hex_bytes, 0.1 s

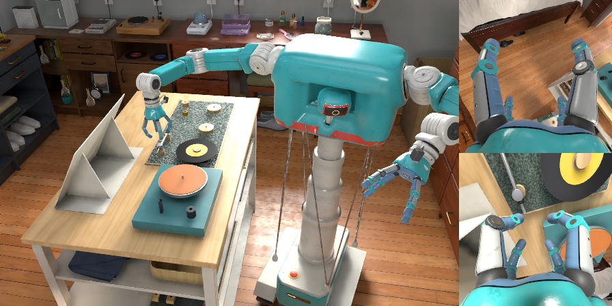R -305 879 1377, 6 100 -6, 35 -7 -93, 53, tips 0 -33 123, 33 0 123, 0 33 123, -33 0 123. L 343 652 705, -63 61 -48, -72 -69 9, 126, tips 0 73 123, 73 0 123, 0 -73 123, -73 0 123. Base. Camera 1026, -2 58 81, 100 3 0

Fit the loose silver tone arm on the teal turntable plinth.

81576086083B7E273E952800800800800800800800800800800800800800800800800800800000800800800800800800800800800800800800800800800
